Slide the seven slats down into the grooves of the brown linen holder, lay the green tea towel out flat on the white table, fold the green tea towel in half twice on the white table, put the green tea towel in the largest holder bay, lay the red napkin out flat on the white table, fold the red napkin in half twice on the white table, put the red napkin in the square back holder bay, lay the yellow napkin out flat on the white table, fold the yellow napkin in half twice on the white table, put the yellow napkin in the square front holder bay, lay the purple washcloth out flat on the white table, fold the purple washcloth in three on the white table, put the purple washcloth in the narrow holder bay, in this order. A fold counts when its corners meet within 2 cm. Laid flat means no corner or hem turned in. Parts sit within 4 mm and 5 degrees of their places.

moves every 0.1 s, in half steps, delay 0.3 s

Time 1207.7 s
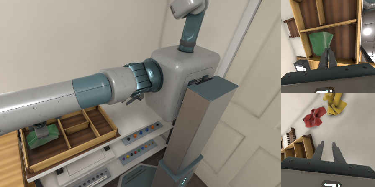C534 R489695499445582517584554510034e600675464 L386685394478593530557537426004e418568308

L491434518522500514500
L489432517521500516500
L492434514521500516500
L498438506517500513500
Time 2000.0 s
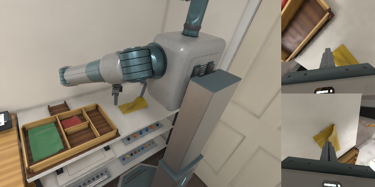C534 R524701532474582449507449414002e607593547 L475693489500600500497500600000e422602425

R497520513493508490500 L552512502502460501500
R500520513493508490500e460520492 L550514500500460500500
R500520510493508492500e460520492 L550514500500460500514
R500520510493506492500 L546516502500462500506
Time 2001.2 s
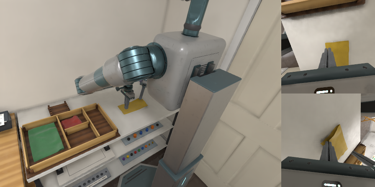C534 R524711539480579442489439421002e593602543 L495703492499600500438500579002e438618431

hold
hold
hold
hold
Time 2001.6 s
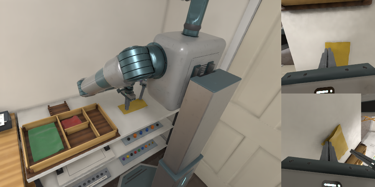C534 R524712539480579442488439421002e592603543 L496707493499600500432500574002e441620431

hold
R498496496
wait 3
R499496494500500500514 L495492496501496498500
R500496493500500500508 L491486496501494498500
R500494493 L485476493500488500500
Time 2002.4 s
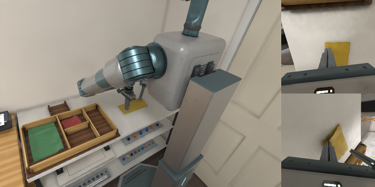C534 R524712539480579442488439421002e592603543 L496707493499600500432500574002e441621431

R500494490500500500507 L479466491500482500500
R500492490 L472460491500478500500
R498492489500500500511 L470456490500476500500
R499490492 L468456489500476500500
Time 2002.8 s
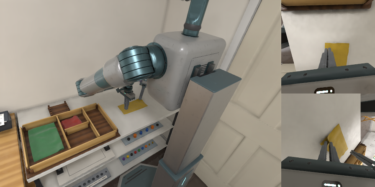C534 R523712538480579442488439421010e592603543 L495704493500600500429500571002e440620430

R500490497500500500512 L473456489500476500500
R504490505 L476466492500480500500
R505490514 L482474494500486500500
R505490519
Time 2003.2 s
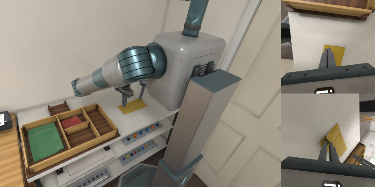C534 R523711537480579442488439421010e593602543 L490698492500600500421500562002e436618427

R506490522 L495492496
R505488524
R506486525
R507480523
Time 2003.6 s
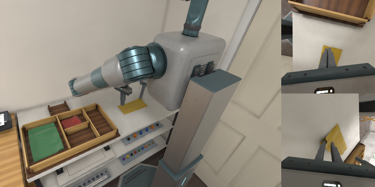C534 R524709540480579442488439422022e593602543 L487693491500600500416500554002e433617425

R507474520500498500503
R506470515504498498500
R504470508511498496490
R504478495522498494500e519450522
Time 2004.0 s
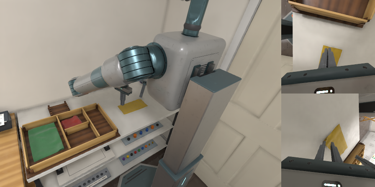C534 R525707544480579442488439422024e593601544 L487693491500600500416500554002e433617425

R501486486530496490489e516442525
R501492478537496488500e509438524 Le496494505
R499494474540496488500e499440522
R499494474538496489500e487442517
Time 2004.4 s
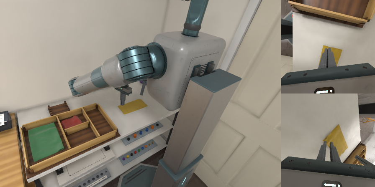C534 R526703546483583448488446417009e596596546 L487693491500600500416500554002e433617425

R499494474537496491497
R499494479530496493500 L500498497
R498492483522496494500
R498494489512498497500
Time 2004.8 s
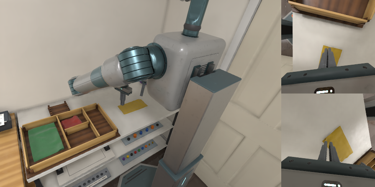C534 R526703542490594468487467407002e597585550 L487693491500600500416500554002e432616426

hold
hold
hold
hold
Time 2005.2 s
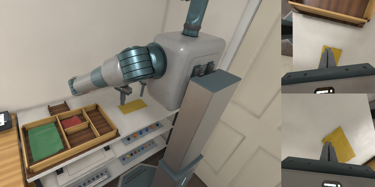C534 R526702540493598480488479403003e594579552 L487693491500600500416500554002e432616426

R498500496501500498500
R498502493505502496500
R497506490509502494500
R494508488514504495500e477508497
R494512485515504494500e478516496
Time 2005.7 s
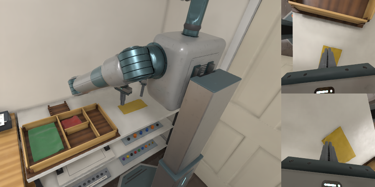C534 R526702540493598480488479403003e593578552 L487693491500600500416500554002e432616426

R492514481516504495500e476520495
R491514483518504493500e468518493
R491514483518504493500
R491514486515504494500
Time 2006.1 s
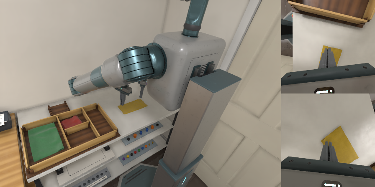C534 R525704538496599487485487402003e590579551 L487693491500600500416500554002e432616426

R493514487514504495500e477524490
R496514489511502496500e489530492
R496514492e497532490
R498514496
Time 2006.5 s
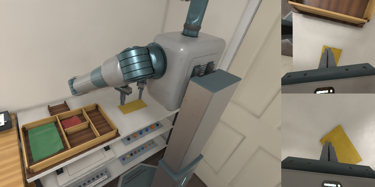C534 R523707536499600497483497402003e585581550 L487693491500600500416500554002e432616426

R500514497503500500500
R501516498
R500516497
R500516497
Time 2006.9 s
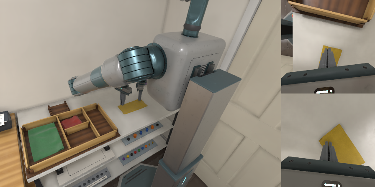C534 R523709535501600500482501402003e585586549 L487693491500600500416500554002e432616426

R500514497503500500505
R501512498
R502510501503500500505
R502506501504500501500
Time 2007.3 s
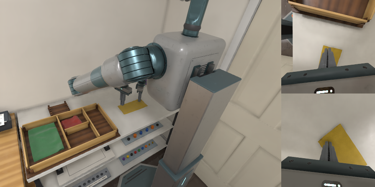C534 R522713535501600501482501402004e584588548 L487693491500600500416500554002e432616426

R502504504506500499506
R502502504
R502500507503500500506
R502500507
